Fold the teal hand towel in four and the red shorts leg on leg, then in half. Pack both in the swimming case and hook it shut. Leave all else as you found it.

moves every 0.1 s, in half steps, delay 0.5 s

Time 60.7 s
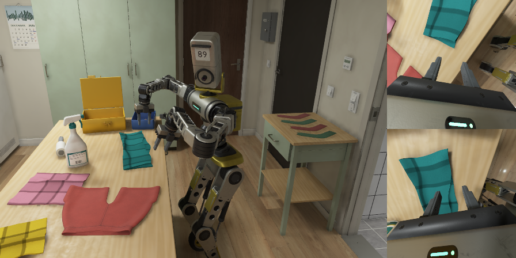C522 R426663668497600499588503547051e456613735 L461658572461591512583529548048e513619501

hold
hold
R501500472500486500504e480484480 L503494484501492496503
R503500444500472500508e459472457 L508488469502484492506
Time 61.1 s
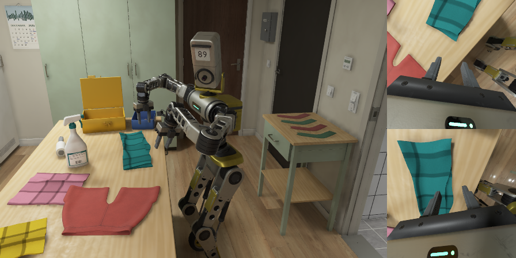C522 R427660665500600500584500554051e453611732 L463655569465593511580523555048e515616500

R503500431500468500500 L510486461502482492500
R503500433500468500504 L511486463502482492500
R504500438500468500500 L511484465502480492500
R504500438500470500505 L509484463500480492505
R504500438498470500500 L510486461500482492500
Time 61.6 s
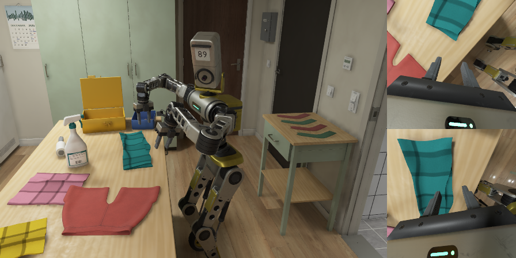C522 R428660661500600500580500560059e448608728 L463654567467594510578522558054e518616500

R504500440498470500504 L509486463502482492503
R504500440500472500500 L511486465502480492500
R504500440500472500504e475486442 L509484463500480492500
R503500442500472500500 L509486463500482490500
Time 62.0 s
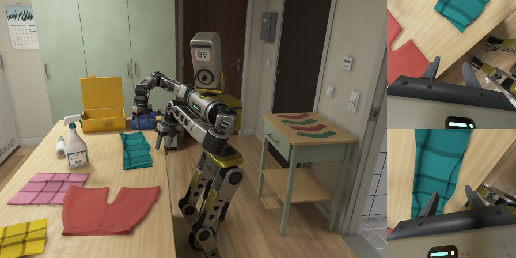C522 R428660646500600501563499578068e439604715 L465651559471596506570517569059e523614498

R503500444498472502504 L509486463502482490505
R503500444498472500500 L511486463502480492500
R502500445500474500500 L511484465502480492500
R502502445500474500500 L509484465502482492500
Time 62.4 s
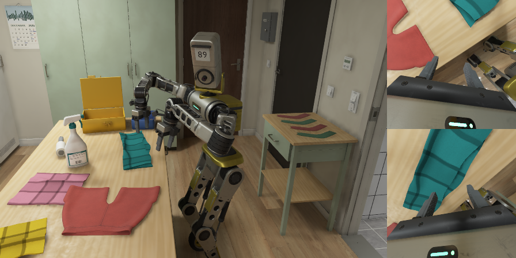C522 R429660632500600501544499590076e432602702 L468648551477597503560512579062e528613497

R502506447500474500505 L509486463500482492505
R502510447500474502500 L511486463500480492500
R504514448498474502500 L509486463502480492503
R504518450498476500500e497504453 L509486463502482492500
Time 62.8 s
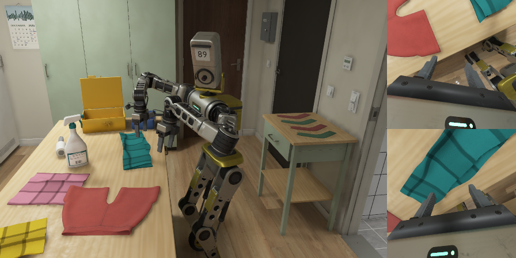C522 R430660620501600500524500597080e429601690 L470644542483599501549507587067e532613497

R501522451500476500503 L511484463500482492500
R501524451500476500500 L511484465500480492500
R503528452500478500500 L509486465502480492505
R503528454500478500500 L509486463502482492500
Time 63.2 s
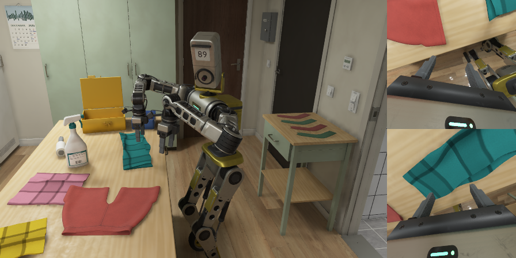C522 R431662608500600500504500600085e427602678 L472641534489599500536504593075e535612497

R502526458498478500500 L509486465500484492500e506488501
R501516474498486502500 L506492479499488494500e504490501
R500506492500496502503 L501498494500496498500
R500500500
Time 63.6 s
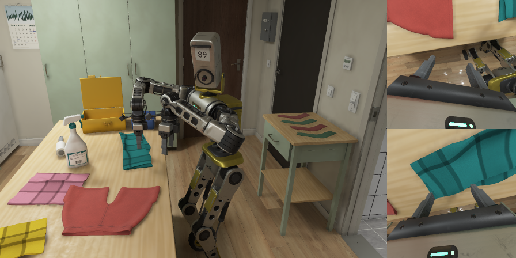C522 R431667597500600500485500599088e427605667 L475638526495600500522501598080e536612497

hold
hold
hold
hold
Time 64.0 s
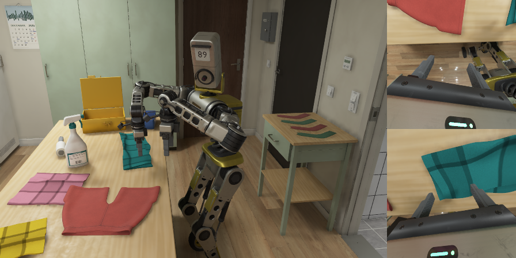C522 R432672590500600500473500596088e427607661 L476635520500600500511500599080e537611497

hold
hold
R500514500
R500528498502500500500
R502534498504500501500
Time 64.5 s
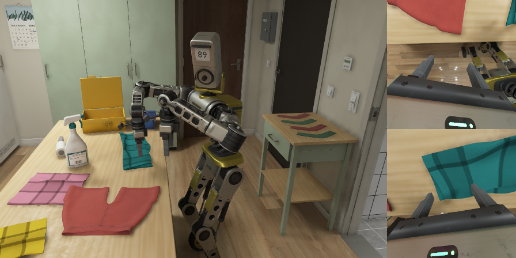C522 R432672590500600500473500596091e427607661 L476635521500600500512500599080e537611497

R502532498504500501500
R502528500
R502524500502500500500
R500520500
R500518500
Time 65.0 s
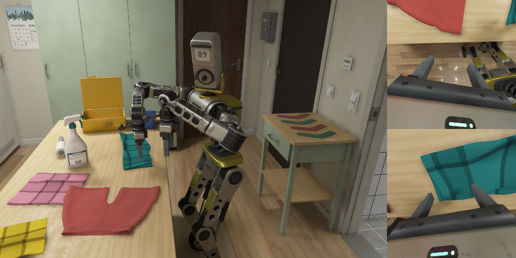C522 R432676589500600501473499596091e427610660 L476635521500600500512500599080e537611497

R500516500
R500514500
R500512500
R500512500
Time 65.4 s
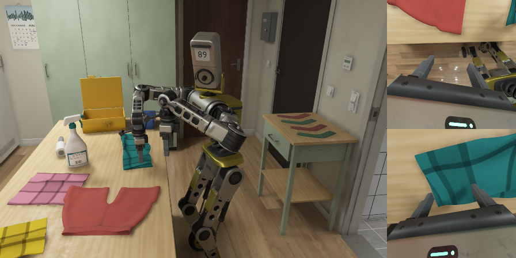C522 R432682590499600503473497596091e427612658 L476635521500600500512500599080e537611497

R500510500
R500508500
R500508500500500500497
R500508500500500500496 L500500500
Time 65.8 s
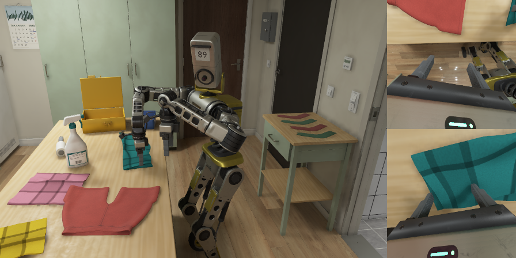C522 R432685590499600503473497596091e427614658 L476636521500600500512500599080e537611497

hold
R500506500500500500503
hold
hold
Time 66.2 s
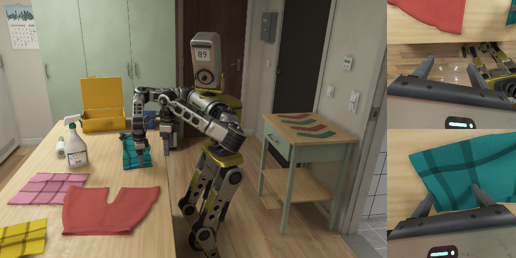C522 R432687589499600503473497596091e427615658 L476635521500600500512500599080e537611497

hold
hold
R500506500502500500492
R500506500502500500490
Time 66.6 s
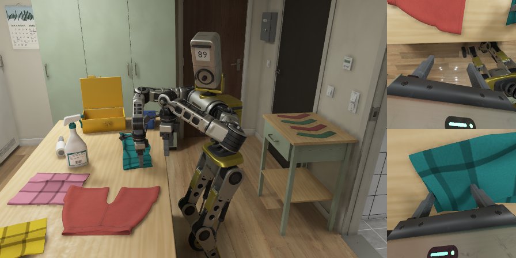C522 R432687589499600503473497596090e427615657 L476635521500600500512500599080e537611497

R500506502500500498494
R500506502500500498490
hold
R502506500502500500492
hold
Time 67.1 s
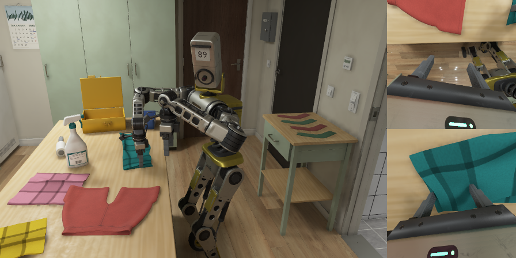C522 R432687589498600504473496596080e427615657 L476635521500600500512500599080e537611497

R500506500502500500494
hold
R500506502500500500493
hold
